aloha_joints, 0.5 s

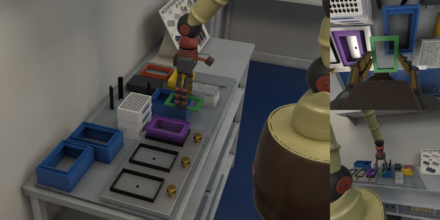R joints 23 3 35 106 -1 36 -7, 457 -179 979, 0 -1 -100, -25 -97 1, 85. Torso joints 262. Base. Camera 443 1133 1752, 5 -84 -53, -100 -8 3
[0.394, 0.047, 0.614, 1.849, -0.017, 0.625, -0.127, 0.64, 0.262, 0.000, 0.000, 0.000]

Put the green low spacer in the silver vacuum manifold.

[0.119, 0.070, 0.610, 1.824, 0.002, 0.632, 0.132, 0.59, 0.262, 0.000, 0.000, 0.000]
